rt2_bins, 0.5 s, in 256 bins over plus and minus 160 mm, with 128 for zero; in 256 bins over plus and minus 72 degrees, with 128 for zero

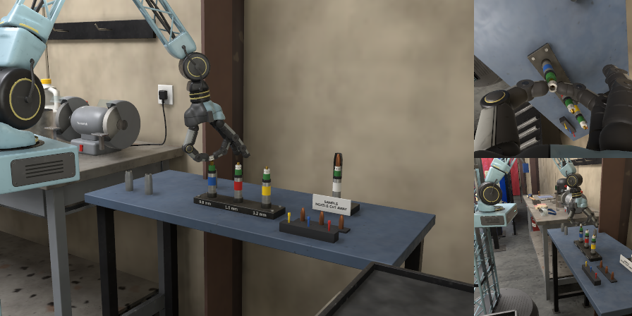R 630 -49 138, 16 -8 -98, 92 -35 18, 12, tips 0 -19 157, 30 95 176, 0 15 159, -30 100 175. Camera -339 -1160 449, 68 70 -20, 72 -69 0

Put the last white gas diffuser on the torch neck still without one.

0 130 128 126 130 133 128 255 128 128 128 128 128 128 128 128 128 128 128 128
